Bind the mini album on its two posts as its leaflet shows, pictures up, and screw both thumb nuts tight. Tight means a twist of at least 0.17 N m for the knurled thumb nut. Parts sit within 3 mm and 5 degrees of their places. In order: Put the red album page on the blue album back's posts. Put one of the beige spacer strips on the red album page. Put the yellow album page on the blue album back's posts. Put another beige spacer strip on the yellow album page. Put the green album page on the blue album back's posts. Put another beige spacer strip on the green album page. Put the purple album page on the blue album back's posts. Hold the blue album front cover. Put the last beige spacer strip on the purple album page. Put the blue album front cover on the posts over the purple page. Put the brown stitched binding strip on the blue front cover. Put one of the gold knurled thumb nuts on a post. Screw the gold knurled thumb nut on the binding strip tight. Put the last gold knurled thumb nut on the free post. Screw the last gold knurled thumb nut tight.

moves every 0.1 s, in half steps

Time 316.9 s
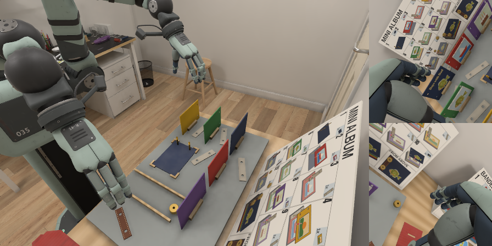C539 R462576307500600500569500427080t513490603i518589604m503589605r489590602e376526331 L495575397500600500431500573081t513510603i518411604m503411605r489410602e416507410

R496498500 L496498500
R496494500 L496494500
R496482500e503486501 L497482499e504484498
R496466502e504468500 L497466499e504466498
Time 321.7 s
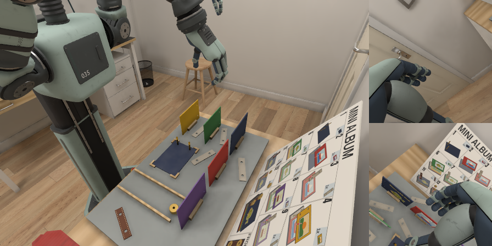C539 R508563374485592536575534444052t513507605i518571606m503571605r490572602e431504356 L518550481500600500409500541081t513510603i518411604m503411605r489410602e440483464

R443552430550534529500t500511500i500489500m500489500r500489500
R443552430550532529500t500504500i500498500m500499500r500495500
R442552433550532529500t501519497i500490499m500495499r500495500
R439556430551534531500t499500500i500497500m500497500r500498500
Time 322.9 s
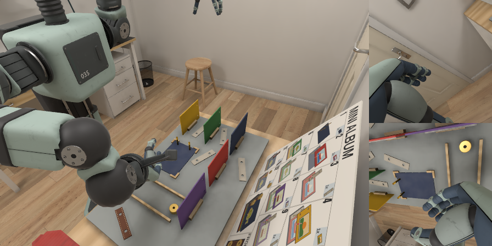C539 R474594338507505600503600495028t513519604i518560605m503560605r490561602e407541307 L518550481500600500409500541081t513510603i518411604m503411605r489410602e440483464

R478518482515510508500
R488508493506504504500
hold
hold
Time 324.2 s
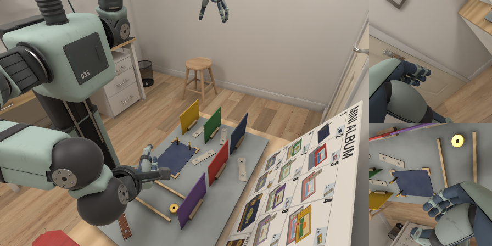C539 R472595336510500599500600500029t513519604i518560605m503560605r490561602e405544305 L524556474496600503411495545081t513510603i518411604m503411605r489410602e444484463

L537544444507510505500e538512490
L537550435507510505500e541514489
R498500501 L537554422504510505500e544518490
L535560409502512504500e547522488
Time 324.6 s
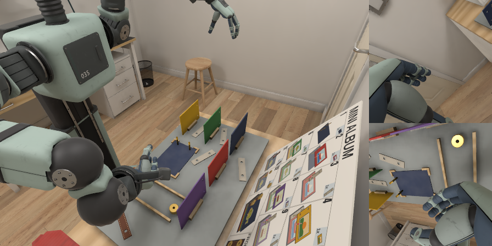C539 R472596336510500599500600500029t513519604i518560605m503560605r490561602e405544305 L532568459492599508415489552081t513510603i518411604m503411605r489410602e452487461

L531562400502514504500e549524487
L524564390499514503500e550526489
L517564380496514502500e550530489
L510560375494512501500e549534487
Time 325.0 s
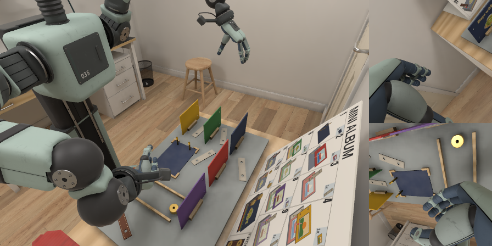C539 R472596336510500599500600500029t513519604i518560605m503560605r490561602e405544305 L537581434491599508421488560081t513510603i518411604m503411605r489410602e462492459

L501554370491510500500e547536488
L490548367489510501500e547536488
L482538368485508501500e546538489
L476530369483504502500e544540490
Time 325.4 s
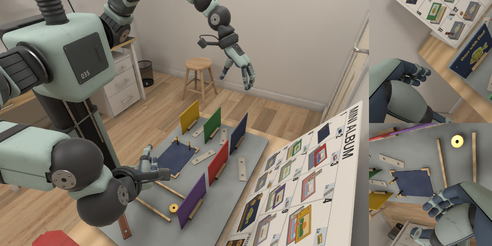C539 R472596336510500599500600500029t513519604i518560605m503560605r490561602e405544305 L534591406490599500425492566081t513510603i518411604m503411605r489410602e471499456

L470518376481502503500e540540491
L467506383479500503500e539540492
L468498393479498503500e535538494
L469490406478496504500e530538494
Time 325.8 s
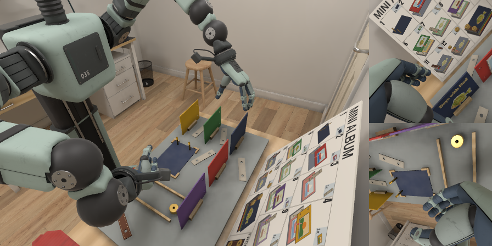C539 R472595336510500599500600500029t513519604i518560605m503560605r490561602e405544305 L528592381487598486425499566081t513510603i518411604m503411605r489410602e479507455

L471482418478494506500e527536496
L475478430481494507500e525534497
L478474442483494506500e523532497
L483474452485492505500e519528497
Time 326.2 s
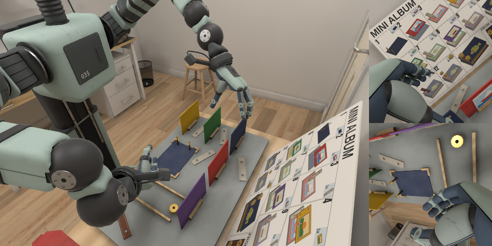C539 R472596336510500599500600500029t513519604i518560605m503560605r490561602e404544305 L523588366483595473422504562081t513510603i518411604m503411605r489410602e484513454

L486476462486492507500e517526498
L489478472487492506500e514522497
L490480480489494505500e513518498
L494484487493496504500e508514498
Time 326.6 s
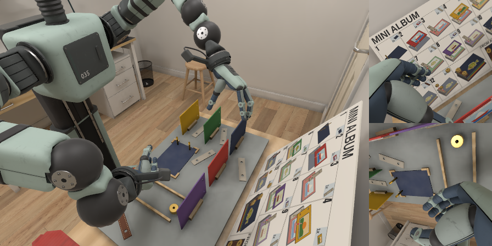C539 R472595336510500599500600500029t513519604i518560605m503560605r490561602e404544305 L521583359480591464418505557081t513510603i518411604m503411605r489410602e486517455

L496488493495496503500e507512496
Le505510496
L498496501
hold
hold
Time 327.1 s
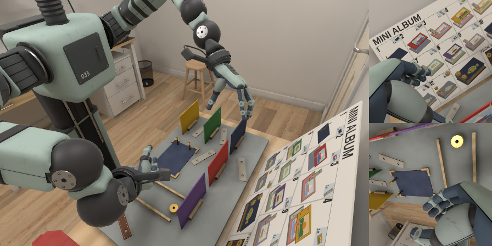C539 R472595336510500599500600500029t513519604i518560605m503560605r490561602e404544305 L520582358480591463417505556081t513510603i518411604m503411605r489410602e487518455

hold
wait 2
L496498506
hold
hold
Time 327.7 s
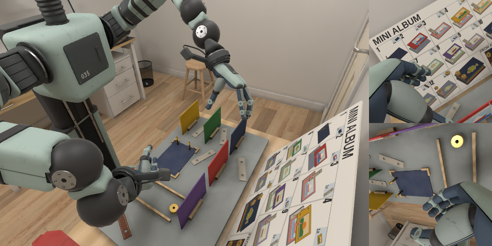C539 R472595336510500599500600500029t513519604i518560605m503560605r490561602e404544305 L520582359480591463417505556081t513510603i518411604m503411605r489410602e487518455

hold
L498508505t500498501i500502501m500502500r500503500
L499520507t500495501i500506501m500506500r500506500
L501538511t500491501i500509501m500509500r500509500
L504550513t500490500i500510500m500510500r500510500
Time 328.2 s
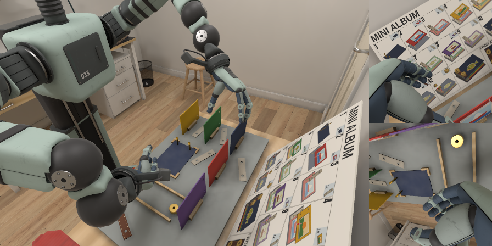C539 R472595336510500599500600500029t513519604i518560605m503560605r490561602e404544305 L520586359480591463417505556076t513505604i518418606m503416605r490416602e488520455

L503564510t500489500i500509500m500511500r500510500
L500568504t500489500i500510500m500511500r500510500
L496558500t500489500i500510500m500511500r500511500
L495542498500500500500t500489500i500511500m500511500r500511500
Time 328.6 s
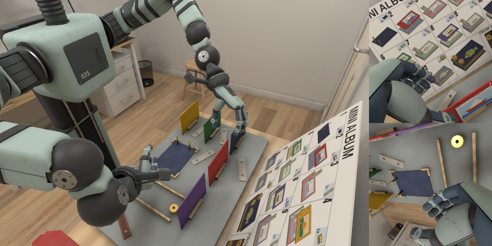C539 R472596336510500599500600500029t513519604i518560605m503560605r490561602e405544305 L521600360480591463417505556049t513491605i518430605m503430605r490429602e491527454

L495528498t500496500i500502500m500501500r500506500
L496516500t501482497i500509499m500505499r500505500
Lt499500500i500503500m500503500r500502500
Lt499500500i500504500m500505500r500503500
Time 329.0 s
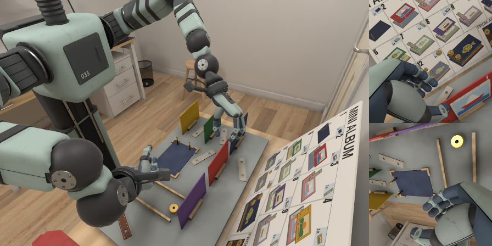C539 R472596336510500599500600500029t513519604i518560605m503560605r490561602e404544305 L520604359480591463417505556028t513479604i518439605m503437605r490437602e492529452

L499498503t500494499i500505499m500502500
Lt502476493i500513497m500505498
L498500501t500500501i500501500m500502500r500502500
L497506499t500505502i500500501m500504501r500505500
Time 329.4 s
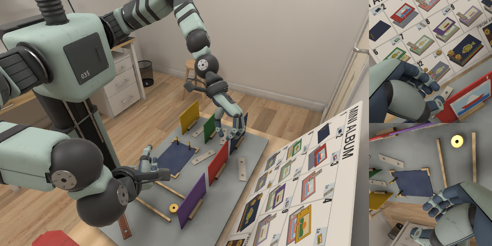C539 R472595336510500599500600500029t513519604i518560605m503560605r490561602e404544305 L520604359480591463418505556012t513468601i518447604m503441604r490439602e492529452

L496514495t499506503i500500502r500505500
L494524492501500502500m500504501r500505500
L492532488t500499500i500501500m500501500r500504500
L492534488t501493499i500504499m500503499
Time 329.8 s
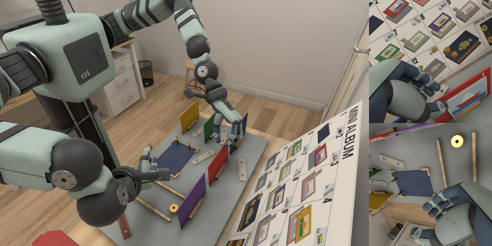C539 R472596336510500599500600500029t513519604i518560605m503560605r490561602e404544305 L519609357479591463418504556017t513475604i518446606m503444606r490445602e492532449

L493532490t500499500i500501500m500501500
L496522493t500501500m500502500
L496514495i500499500
hold
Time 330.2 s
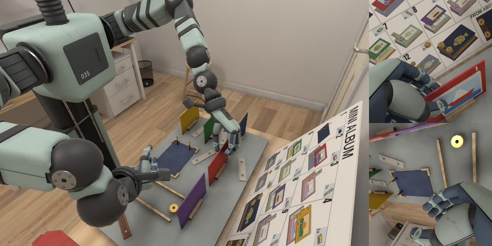C539 R472596336510500599500600500029t513519604i518560605m503560605r490561602e404544305 L518614355479591463418504556015t513474604i518448605m504446605r490447602e492536446

L499500503m500501500
Lt500499500i500502500m500502500r500502500
Lt500496500i500504500m500505500r500505500
Li500505500m500505500r500505500
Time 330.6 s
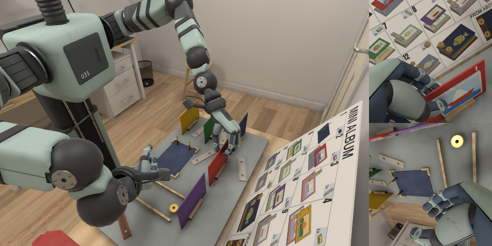C539 R472595336510500599500600500029t513519604i518560605m503560605r490561602e404544305 L518615355479591463418504556010t513472604i518450605m504450605r490450602e492536446

Lt500496500i500505500m500505500r500505500
Lt500496500i500505500m500505500r500505500
Lt500496500i500505500m500505500r500505500
Lt500499500i500504500r500505500
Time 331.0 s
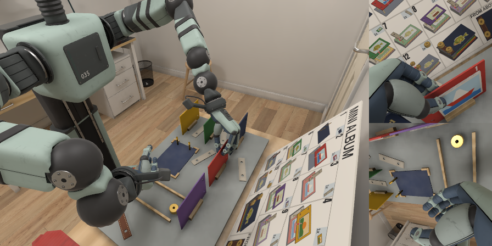C539 R472595336510500599500600500029t513519604i518560605m503560605r490561602e404544305 L518615355479591463417504556003t513470605i518455606m503455606r489455603e492536446

Lt500494498i500503499m500501499r500502499
Lt501487495i499506497m500502498r500503499
Lt502482493i499508496m500503497
Lt502484493r501503499
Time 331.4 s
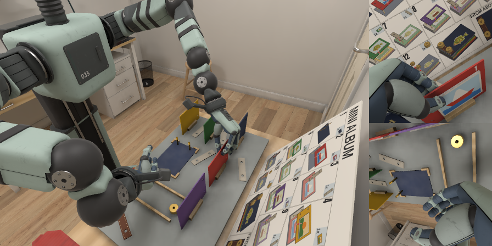C539 R472596336510500599500600500029t513519604i518560605m503560605r490561602e404544305 L518615355479591463418504556000t513468604i517455605m503455605r489455603e492536446

Lt502484494i500509496m500505498r501504498
hold
hold
hold
R500498504 L496494502
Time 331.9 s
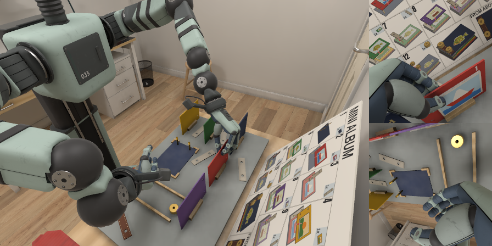C539 R472596336510500599500600500029t513519604i518560605m503560605r490561602e404544305 L518615355479591463418504557000t513469604i519456605m503455605r489456602e492536446

R500500504 L496490502
R501500506 L498480501
R501500506 L499472503501498502500
R504500507 L495466504501498506500
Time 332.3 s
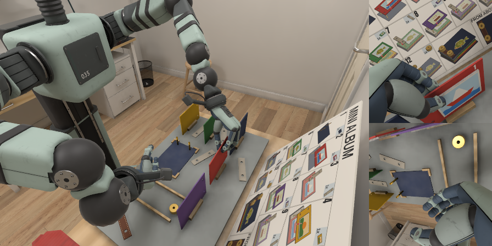C539 R473596336510500599500600500029t513519604i518560605m503560605r490561602e405544305 L518611355478591464417503556000t513468604i519455605m503456605r490457602e491534446

R505500506 L492468506504496512500
R506500508 L487472511508494521500
R506500508 L482478513511492530500
R505500506 L476482514512490539500
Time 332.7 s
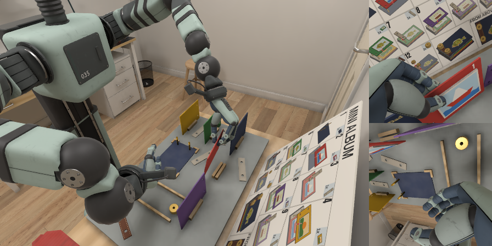C539 R475596337510500599500600500029t513519604i518560605m503560605r490561602e406544306 L515606356464588468416485552000t514468604i519455605m503456605r490457602e490530447

R505498506 L473486518515490544500
R504498509 L473488518517490548500i498510496r500501500
R504498509 L473490518517488548500t500483493
R504498509 L472490516517488548500
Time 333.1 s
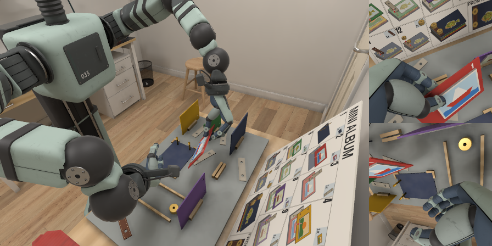C539 R476596338510500599500600500029t513519604i518560605m503560605r490561602e407544306 L508603360439575474423452541000t513468604i518455605m503456605r489457602e490530445

R505498511 L473490518517488548500
R507500510 L474492520517490548500
R506500508 L475494521516490546500i499511495r500502499
R505498506500502500500 L473492522516488546500
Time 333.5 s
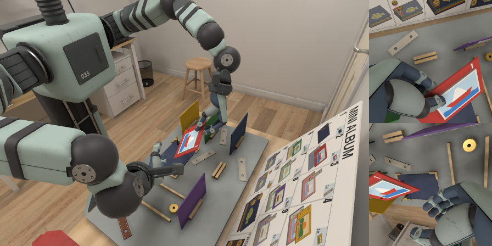C539 R478596339510500599500600500029t513519604i518560605m503560605r490561602e409545307 L503601363419553476441424527000t513468604i517455605m503456605r489457602e489534441

R505498506 L471492523517488548500
R504498507 L470490521517490548500
R504498507 L469492519517490548500
R506498508 L469492519516490546500e494534474
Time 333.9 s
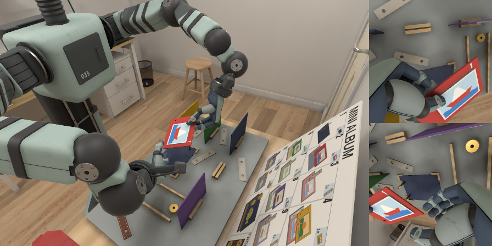C539 R479596340511500599500600500029t513519604i518560605m503560605r490561602e409545307 L496598367407526473470405512000t513468604i517455605m503456605r489458602e489539438

R506500508 L469494519516490546500
R504500509 L473492518513490540500
R503500510 L478494518511492532500
R502498508 L483496515509494522500t499484494
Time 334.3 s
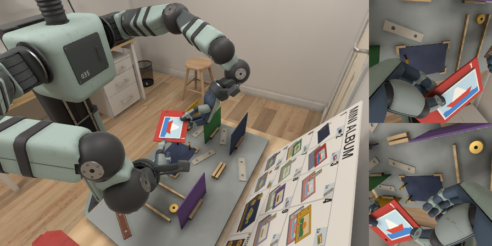C539 R480597341511500599500600500029t513519604i518560605m503560605r490561602e410545307 L492596370405504469496400502000t513468604i517455605m503456605r489458602e489544436

R501498506 L486498513505496515500
hold
hold
hold
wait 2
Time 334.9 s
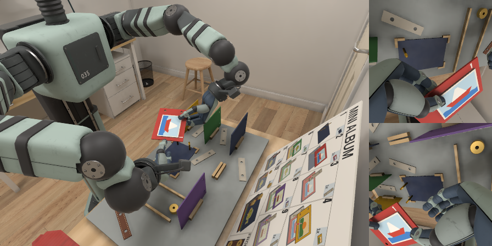C539 R481596341511500599500600500029t513519604i518560605m503560605r490561602e411545307 L491596370405500467500400500000t513468604i517455605m503456605r489458602e490545437

R496498506
hold
R496498506
hold
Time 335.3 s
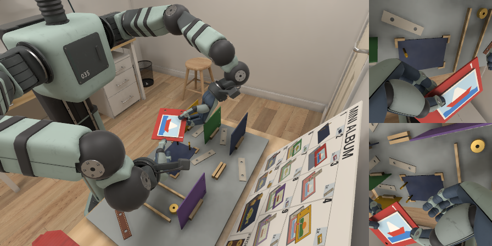C539 R480596342511500599500600500029t513519604i518560605m503560605r490561602e410546307 L491596370405500467500400500000t513468604i517455605m503456605r489458602e490545437

hold
R498500510504500503500t500502500i500499500m500499500r500498500
R498504519511502508500t500505500i500495500m500496500r500495500
R500510531515502513500t500505500m500495500r500495500
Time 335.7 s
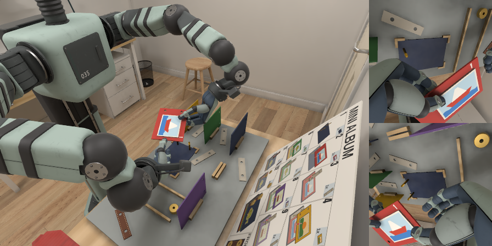C539 R480597344512495599496600505023t513521604i518558605m503558605r490558602e411547307 L491596371405500467500400500000t513468604i517455605m503456605r489458602e490545437

R500512540519502515500t500501500i500499500m500500501r500496500
R500506545517502512500t500505499i500498500m500499500
R499502543510502506500t499500500m500499500e504530500
R499498534504500503500t500501500e507520501 L495498504
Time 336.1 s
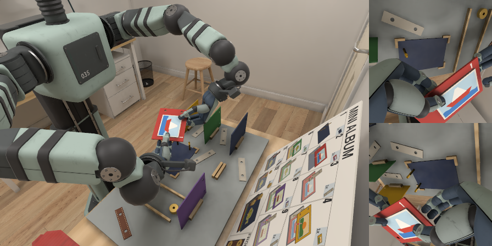C539 R481598352514487598489598515019t513524604i518555605m503556605r490555602e412553307 L491596370405500467500400500000t513468604i517455605m503456605r489458602e490545437

R500496522t500505499i500496499m500497499e509510505
R500496513t500500501i500499500m500499500
R499498507t500499500i500501500 Lt498484493i500512495m501503499
hold
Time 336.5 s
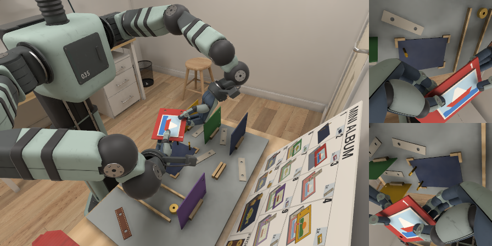C539 R481598354513486598489598515017t513525604i518554605m503555605r490555602e412554307 L491596371405500467500400500000t513468604i517455605m503456605r489457602e490545437

Rt500502500i500499500m500499500r500498500
Rt500504500i500496500m500495500r500495500
Rr500495500
Rt500504500i500495500m500495500r500495500
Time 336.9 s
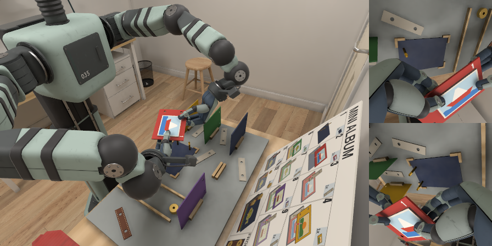C539 R481598354513486598489598515010t513528604i518551605m503551605r490551602e412554307 L491596371405500467500400500000t513468604i518455605m504455605r489457602e490545437

Rt500504500i500495500m500495500r500495500
Rt500504500i500495500m500495500r500495500
Rt500504500i500495500m500495500r500494500
Rt500499500i500495500m500495500r500499500
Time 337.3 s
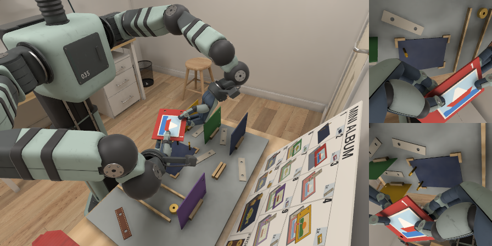C539 R481598354513486598489598515003t513530605i518545606m503545606r489545603e412554307 L491596371405500467500400500000t513468604i518455605m504456605r489457602e490545437

Rt500504498i500499499m500499499r500498499
Rt501510497i500498499r500498499
Rt501514495i500497498m500499498
Ri499496498
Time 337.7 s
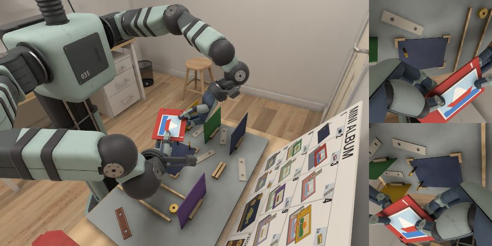C539 R481598354513486598489598515001t513531604i518545605m503546605r489546603e412554307 L491596371405500467500400500000t513468604i518454605m504456605r489457602e490545437

Rt501512496i499495497m500496498r501497499
Ri499494498r501496498
hold
Rr500497499
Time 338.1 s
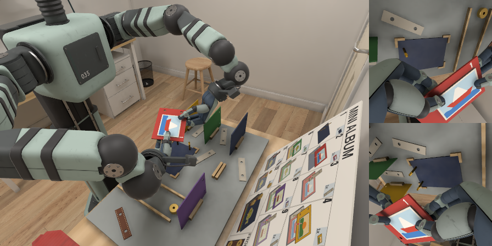C539 R481598354513486598489598515001t513531604i517544605m503545605r490545602e412554307 L491596371405500467500400500000t513468604i518454605m504456605r489457602e490545437

Ri500495498m501497499r500498499
Lt499488496i499509497m500502499
Lt500496499i500503499m500501500r500501500
Lt500501500i500500499m500499500r500499500
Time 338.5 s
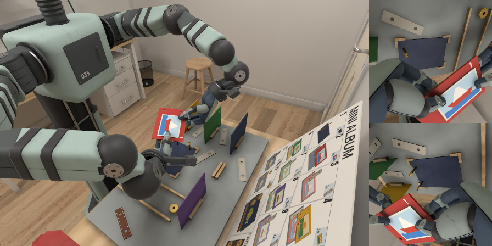C539 R481598354513486598489598515001t513531604i517545605m504545605r489545602e412554307 L491596371405500467500400500001t513468604i518453606m504455606r489458602e490545437

Li500499500
Lt499501500m500499500r500498500
Li500499500m500499500r500498500
Lt499503500i500498500m500497500r500496500
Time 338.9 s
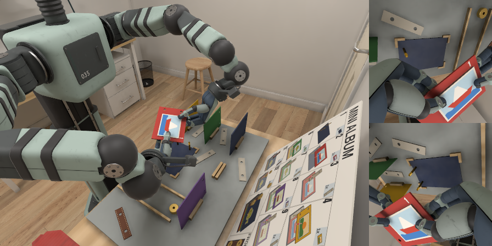C539 R481598354513486598489598515001t513532604i518545605m504545605r489545602e412554307 L491596371405500467500400500005t513470604i518451606m504454606r489455602e490545437

Lt499507500i500493499m500492500r500492500
Lt500508500i500492499m500491500r500491500
Lt500505500i500495500r500492500
hold
